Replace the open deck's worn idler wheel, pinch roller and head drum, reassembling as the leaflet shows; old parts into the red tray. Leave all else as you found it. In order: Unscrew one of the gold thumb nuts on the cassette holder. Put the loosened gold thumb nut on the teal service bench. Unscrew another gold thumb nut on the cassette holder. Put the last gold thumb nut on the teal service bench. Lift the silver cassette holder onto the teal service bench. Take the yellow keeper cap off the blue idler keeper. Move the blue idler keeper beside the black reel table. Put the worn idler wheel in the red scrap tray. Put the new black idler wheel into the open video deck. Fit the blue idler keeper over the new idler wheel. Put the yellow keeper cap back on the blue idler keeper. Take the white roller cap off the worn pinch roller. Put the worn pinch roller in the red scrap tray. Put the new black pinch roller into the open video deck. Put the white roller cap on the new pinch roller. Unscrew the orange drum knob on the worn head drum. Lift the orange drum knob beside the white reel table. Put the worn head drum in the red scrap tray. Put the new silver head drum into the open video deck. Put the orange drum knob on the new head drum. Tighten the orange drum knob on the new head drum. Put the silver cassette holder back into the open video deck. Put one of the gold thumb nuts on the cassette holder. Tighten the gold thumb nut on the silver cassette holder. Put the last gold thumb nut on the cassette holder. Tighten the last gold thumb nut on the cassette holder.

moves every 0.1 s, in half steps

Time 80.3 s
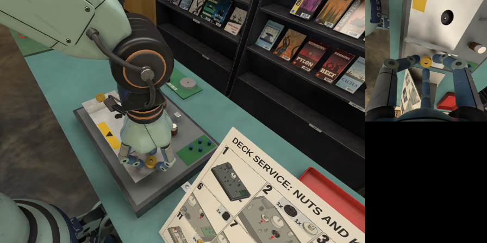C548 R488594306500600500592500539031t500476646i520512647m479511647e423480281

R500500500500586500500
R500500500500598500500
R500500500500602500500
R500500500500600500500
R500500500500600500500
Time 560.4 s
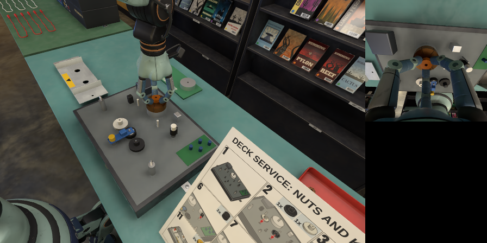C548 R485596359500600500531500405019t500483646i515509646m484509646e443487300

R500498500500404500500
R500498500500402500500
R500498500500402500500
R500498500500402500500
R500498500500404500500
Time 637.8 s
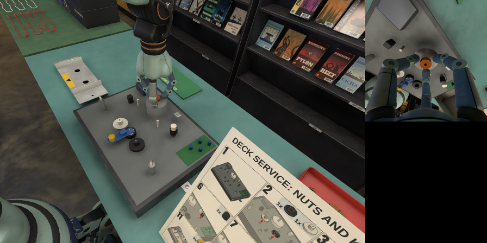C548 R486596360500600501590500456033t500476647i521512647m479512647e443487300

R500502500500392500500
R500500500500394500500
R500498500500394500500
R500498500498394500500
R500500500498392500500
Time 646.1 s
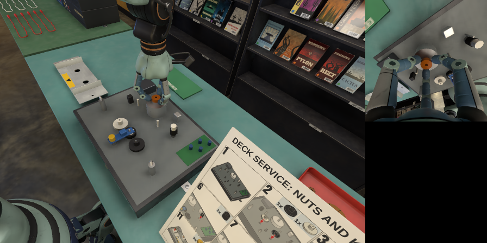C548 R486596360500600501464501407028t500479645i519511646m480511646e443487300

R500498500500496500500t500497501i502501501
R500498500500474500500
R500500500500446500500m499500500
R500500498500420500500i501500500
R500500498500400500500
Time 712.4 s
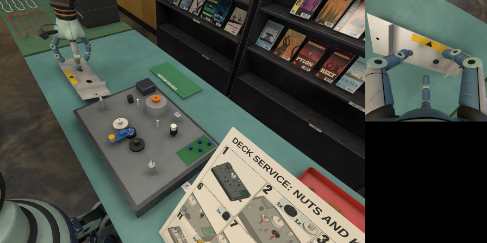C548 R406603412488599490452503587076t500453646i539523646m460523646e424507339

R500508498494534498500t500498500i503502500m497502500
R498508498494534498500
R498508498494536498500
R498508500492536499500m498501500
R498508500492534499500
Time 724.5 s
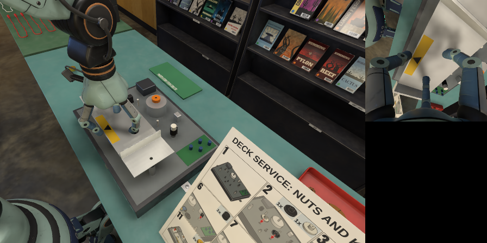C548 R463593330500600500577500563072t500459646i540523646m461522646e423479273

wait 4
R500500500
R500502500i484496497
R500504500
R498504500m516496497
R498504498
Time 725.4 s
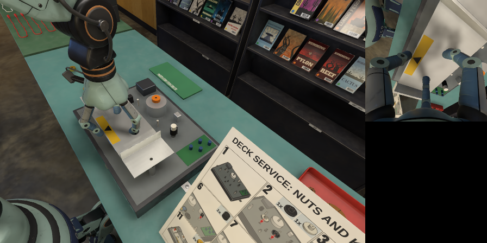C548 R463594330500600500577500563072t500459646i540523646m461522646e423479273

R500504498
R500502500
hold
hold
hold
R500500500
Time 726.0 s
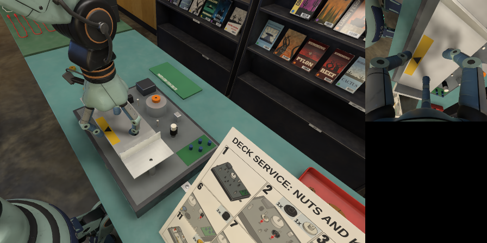C548 R463595330500600500577500563072t500459646i540523646m461522646e423479273

R498502500
R498504500t500504499
hold
R500502500t500504500
R500504500m516497497
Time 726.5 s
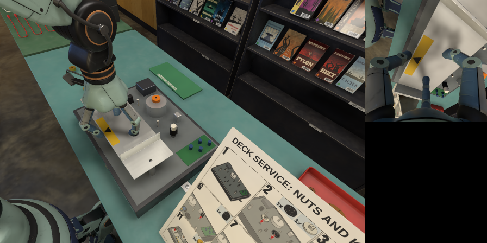C548 R463596330500600500577500563072t500459646i539523646m461522646e423479274

R500504500
R500496500
hold
hold
Rm516496497
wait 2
R500500500
R500502500
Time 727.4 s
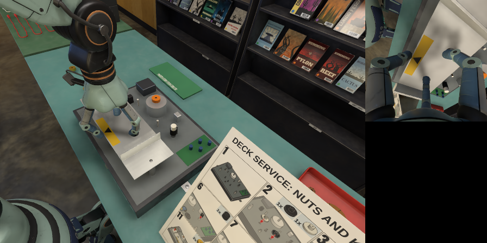C548 R463596330500600500577500563072t500459646i539523646m461523646e423479274

R502502500
R502504498
R500504498
R500504500
hold
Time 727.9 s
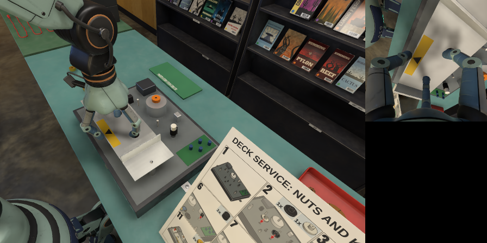C548 R463597330500600500577500563072t500459646i539523646m461523646e424480275

R500502502
R500502500
R500504500
R500504500
R500504500
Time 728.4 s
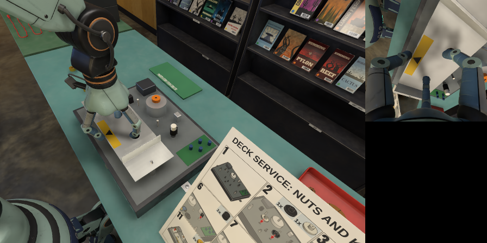C548 R463598330500600500577500563072t500459646i539523646m461523646e425480275

R500504500
R500504500
R500504500
R500504500i484497497
hold
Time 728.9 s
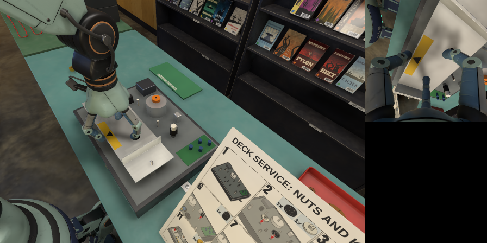C548 R463599330500600500577500563072t500459646i539523646m461523646e425480276

R500502500
hold
hold
R500498500t500503499
hold
hold
hold
R500500500
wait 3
R500502500t500502500i492498499m508498499
Rt500501500i500500501m500500501
Rt500498500i502501500m498501500
Rt500496500i503502500m497502500
hold
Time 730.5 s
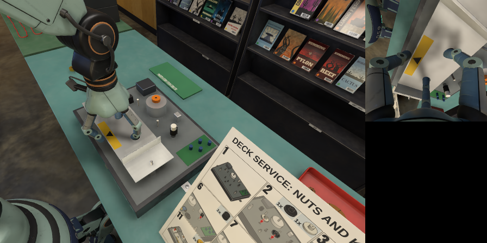C548 R463600330500600500577500563077t500457646i542524647m459524647e425480276

hold
Rt500495500
hold
hold
hold
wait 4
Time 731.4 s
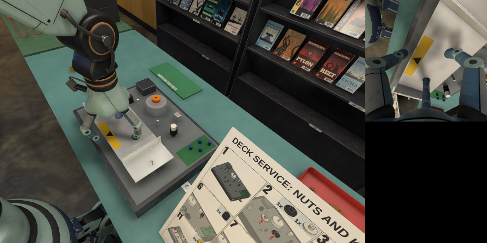C548 R463600330500600500577500563083t500451646i543525646m457525646e425480276

R500494500
R500486500
R500478500
R500474500
R500476500
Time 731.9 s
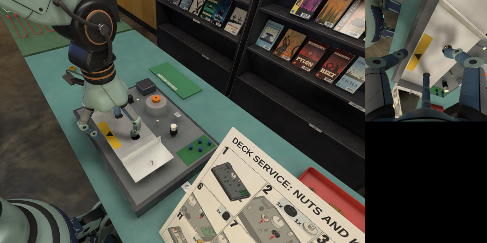C548 R463595330500600500577500563083t500451646i543525646m457525646e423479274

R498480500i499500500
R498474502t500504500i495497500m505497500
R496466506t500505500i496498500m504497500
R484468523500502500500t500503500i497498500m503498500
R471478540t500507500i492495499m508495499
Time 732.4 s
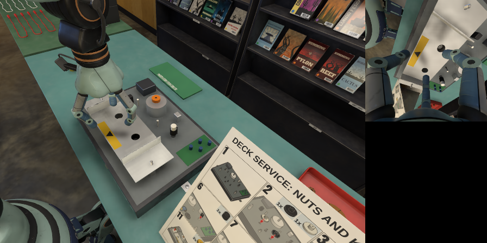C548 R461587333501600500578499563075t500455646i539523646m461522647e421479270

R463490551t500501500i499499500m501499500
R460498555t500505500i494497499m506497499
R460500555500502502500t500504500i498499500m502499500
R460500555t500503500i496498500m504498500
R460500555502502502500t500503501i497498501
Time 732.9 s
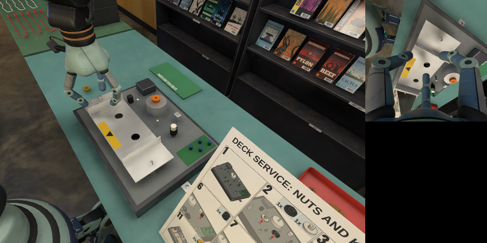C548 R450586348501600499579500562061t500461646i533519646m467519646e428480275

R460498557t500502500i497498500m503498500
R460498555502502500500t500507499i493496499m508496499
R461500553t500505500i496498500m503498500
R460502555500502502500i497498501m503498501
R460502555t500504501i497498501m503498501
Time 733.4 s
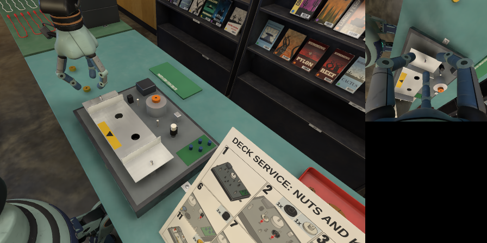C548 R439586363500600499580500560049t500467647i528516647m472516646e432481286

R460502555502502502500t500505500i497498500
R460500555t500505500i495497500m504498500
R460500557500502500500i498499500m502499500
R458500557500502500500t500504499i495497499m505497499
R460500557t500503500i498499500m503498500
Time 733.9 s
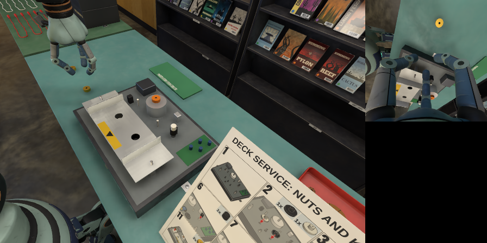C548 R428586378501600499581500559037t500473646i522513646m477513646e431485300

R460502555502502502500t500504499i495497498m505497498
R462510555t500499500i500500501m500500501
R465520550502502500500t500500501
R469536544t500500501i501501501m499501501
R474550534500502502500
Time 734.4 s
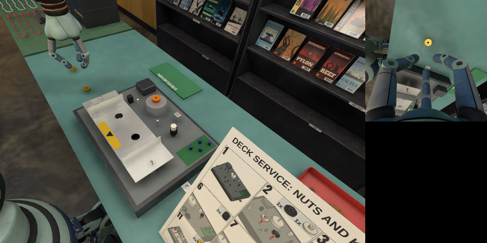C548 R418592392500600500582500558034t500475647i522513647m478513647e429490314

R483560521500502502500
R493564513
R498564504502502500500
R500560500
R502550500
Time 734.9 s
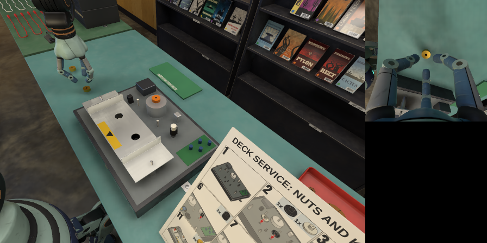C548 R416609394500600500583500556034t500475647i521513647m479513647e427495324

R502538500
R502526500
R502514500500502500500
hold
R500502500
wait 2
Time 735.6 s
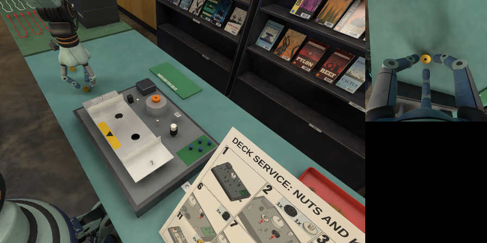C548 R417614394500600500583500555034t500475647i521513647m479513647e427498327

hold
R500502500
R500506498
R500512498
R500512500
R500512500
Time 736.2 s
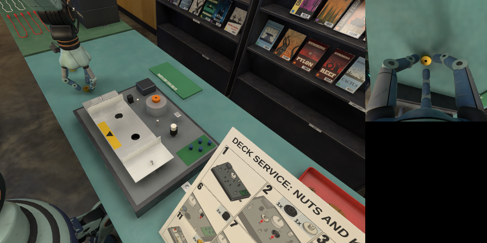C548 R417616394500600500583500555034t500475647i521513647m479513647e427498328

R500510500
R500508498
R498506498
R498506500
R500508500
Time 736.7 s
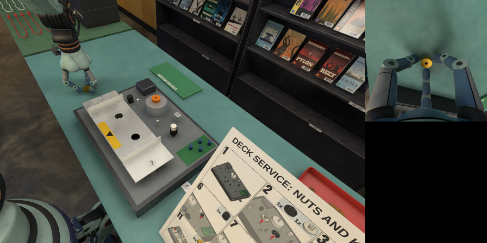C548 R417619394500600500583500556034t500475647i521513647m479513647e427499329

R502508500
R500506500
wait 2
Rt500502500i499499500m501499500
Rt500504499i496497499m504497499
Rt500502500i499499500m501499500
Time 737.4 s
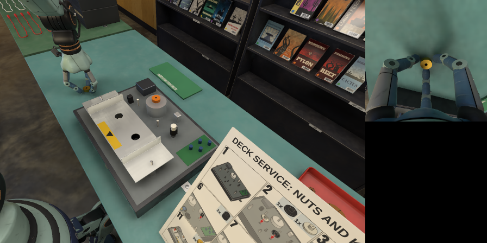C548 R417620394500600500583500556031t500477647i520512647m480512647e427500330

Rt500503499i497498499m503498499
Rt500501500i499500500m501500500
Rt500502499i498499499m502499499
Rt500504499i494497498m506497498
Rt500505498i494496497m506496497
hold
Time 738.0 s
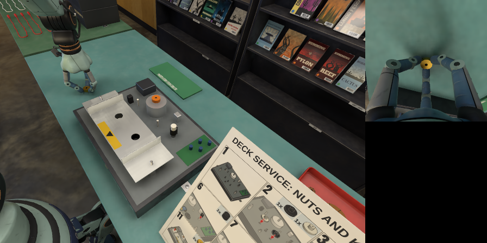C548 R417620394500600500583500555022t500481646i516509645m484509645e427500330

Ri495497498m505497498
hold
hold
hold
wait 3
R500498500
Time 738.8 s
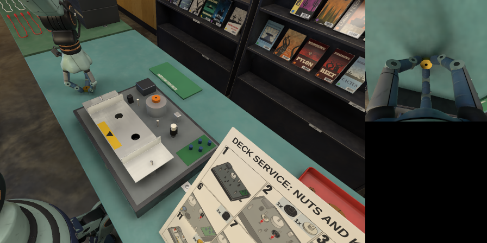C548 R417620394500600500583500555021t500481646i516509645m484509645e427500330

R500494500
R500488500
R500486500
hold
R500496500
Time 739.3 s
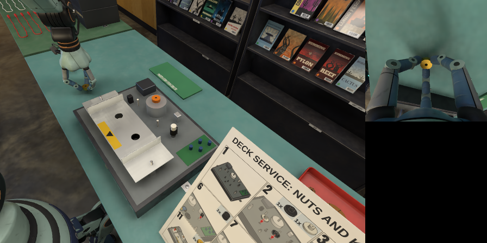C548 R417617394500600500583500555021t500481646i516509645m484509645e427499329

hold
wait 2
R502498500
R502494500
R500486500
R498478500
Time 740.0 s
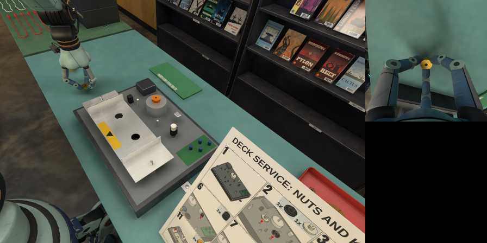C548 R417616394500600500583500555021t500481646i516509645m484509645e427498328

R498472500
R500468500
R502460500
R502454498
R500448498
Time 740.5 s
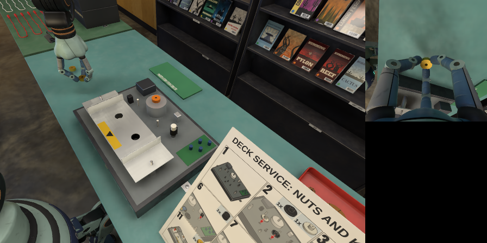C548 R417606394500600500583500556021t500481646i516509645m484509645e428495323

R500440498
R504438494
R509442487
R518452477
R526460466
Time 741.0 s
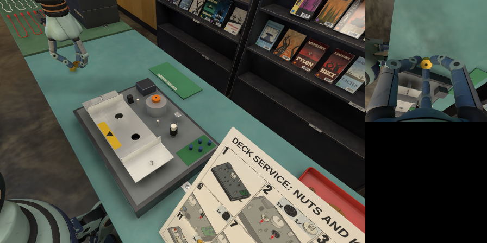C548 R419590391500600500583500556021t500481646i516509645m484509645e429489313

R533474458
R539484455
R541492453
R543498453
R543500451
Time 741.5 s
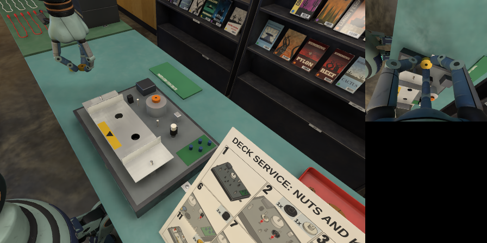C548 R429586378500600500583500556021t500481646i516509645m484509645e432485301

R539500453
R539498453
R541498451
R541500449
R541502449
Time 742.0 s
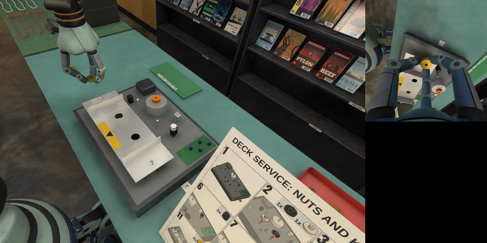C548 R440586365500600500583500555021t500481646i516509645m484509645e432482289

R539502449
R539500451
R539498451
R539500451
R541500449
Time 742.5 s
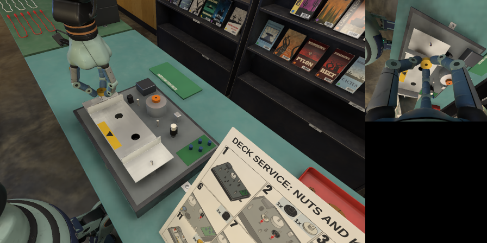C548 R451586351499600500583500556021t500481646i516509645m484509645e430480279

R541500451
R541500449
R543498449
R541498451
R539500451
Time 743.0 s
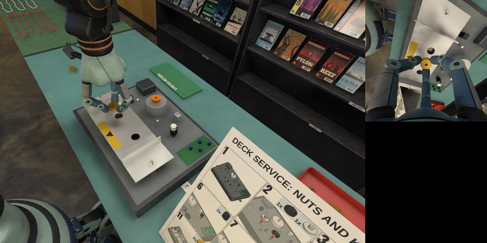C548 R462586338499600500583500556021t500481646i516509645m484509645e424480273

R541500451
R541500453
R541500451
R543500449
R541500451
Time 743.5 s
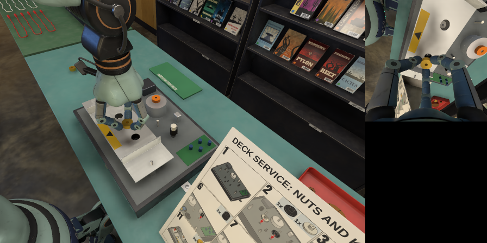C548 R473586324499600500583500555021t500481646i516509645m484509645e419479273

R539500453
R539500453
R537500455
R533500458
R528502464
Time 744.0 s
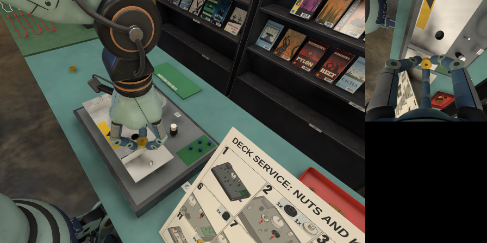C548 R484586311499600500583500555021t500481646i516509645m484509645e417479277

R522508472
R517514481
R509516491
R504516496
R502512498
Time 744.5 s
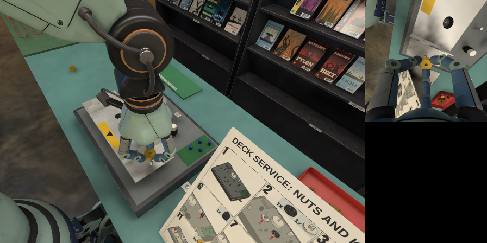C548 R487590307500600500583500556021t500481646i516509645m484509645e420480280

R502506500
R500502500
hold
hold
R500500500
R500502500
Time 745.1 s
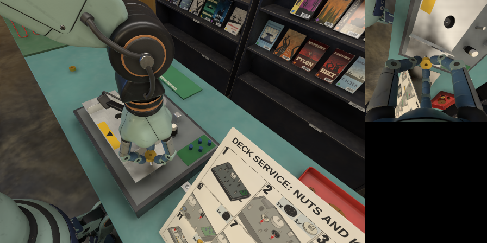C548 R488591307500600500583500555021t500481646i516509645m484509645e421480280

R502504498
R502506498
R500506498
R500506498
R500504500
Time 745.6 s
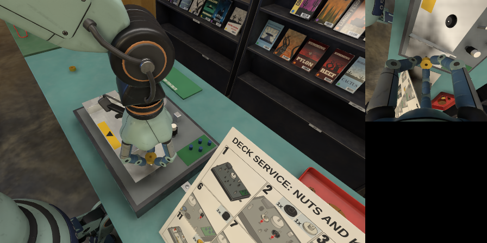C548 R488592306500600500583500556021t500481646i516509645m484509645e421480280

R500504500
hold
R500502500
R500504500
hold
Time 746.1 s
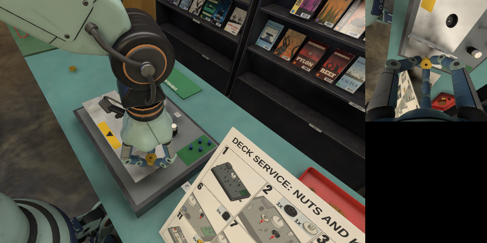C548 R488593306500600500583500556021t500481646i516509645m484509645e422480281

R498504500
R498504500
R500504500m505499498
R500504500
R500504500
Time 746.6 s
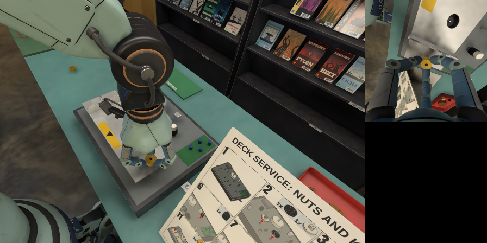C548 R488594306500600500583500556021t500481645i516509645m484509645e423480281

R500504500
R500504500
R500504500
R500504500
R500504500
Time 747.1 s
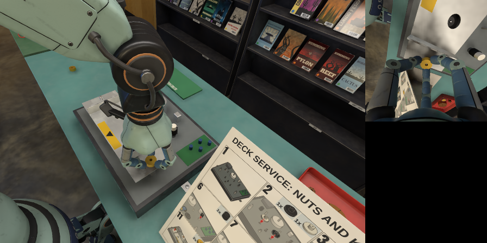C548 R488596306500600500583500556021t500481645i516509645m484510645e423480281

Ri495498498m504497498
R500502500
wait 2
Rt500504498i493497497m506497497
Rt500506498i491496496m508495496
R500500500500504500500
R500500500500526500500t500506498
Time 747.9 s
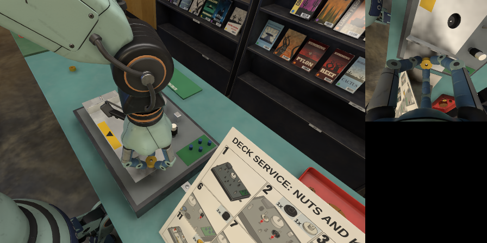C548 R488596306500600500585500553020t500482645i516509645m484509645e424480281

R500500500500550500500m508495496
R500500500500574500500
R500500500500592500500
R500500500500598500500
R500500500500600500500
